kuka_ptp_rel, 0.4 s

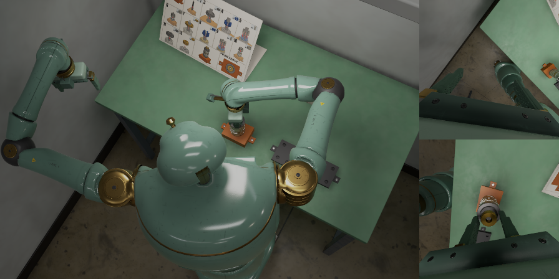R joints 84 27 -100 113 106 -96 -151, 364 -77 1013, 0 0 -100, 100 -4 0, 44. L joints 106 74 -82 103 153 -141 86, 394 419 1250, 0 0 -100, 0 -100 0, 110. Torso joints 448. Base. Camera -265 -117 2548, 34 8 -94, 0 -100 -9

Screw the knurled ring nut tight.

R: PTP_REL {A1 0.81, A2 -0.15, A3 -1.02, A4 0.04, A5 -0.05, A6 1.11, A7 10.70}
R: GRIP(4.3)
